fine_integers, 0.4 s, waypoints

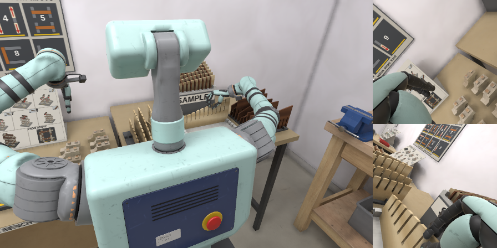R 604 -431 120, 13 40 -91, 68 63 37, 9, tips 10 25 104, 17 40 103, 3 54 105. L 537 202 263, 0 0 -100, -100 0 0, 81, tips 13 10 103, 18 -89 104, 3 -89 105. Base. Camera -317 132 658, 77 -36 -52, -40 -92 4
60378,-43122,12023,-11626,-28056,-6642,918,1015,2527,10412,1694,3967,10277,289,5444,10504,53651,20172,26299,22216,-22195,-27,8060,1266,1028,10332,1784,-8900,10427,347,-8949,10526,0,0,0

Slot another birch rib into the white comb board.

60402,-43020,13789,-11621,-28060,-6637,902,1005,2503,10415,1774,4035,10313,265,5427,10502,53642,20178,26305,22217,-22196,-2,8060,1266,1028,10332,1784,-8900,10427,347,-8949,10526,-2,0,0
